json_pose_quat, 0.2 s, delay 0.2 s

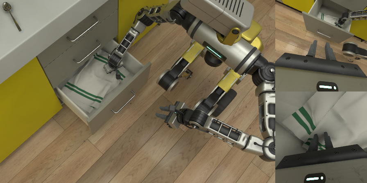R 263 -462 170, -5 -20 -98, 97 -26 0, 21. L 398 -12 560, 14 -70 -70, -98 -20 0, 28. Camera 829 137 1765, -33 -22 -92, -68 73 6
{"right": {"position": [0.263, -0.462, 0.170], "rotation": [0.064, 0.789, 0.605, -0.081], "gripper": 0.021}, "left": {"position": [0.398, -0.012, 0.560], "rotation": [0.244, 0.714, -0.584, 0.299], "gripper": 0.028}}

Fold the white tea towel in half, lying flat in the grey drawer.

{"right": {"position": [0.263, -0.462, 0.168]}}
